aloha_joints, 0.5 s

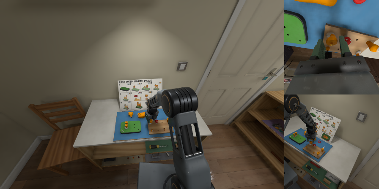R joints -16 37 106 0 37 -17, 490 126 82, 0 0 -100, 55 -84 0, 42. Torso joints 505. Base. Camera 24 172 761, 75 4 -66, 6 -100 0
[-0.284, 0.646, 1.852, 0.000, 0.642, -0.296, 0.45, 0.505, 0.000, 0.000, 0.000]

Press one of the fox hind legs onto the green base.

[-0.285, 0.663, 1.851, 0.000, 0.625, -0.296, 0.02, 0.505, 0.000, 0.000, 0.000]
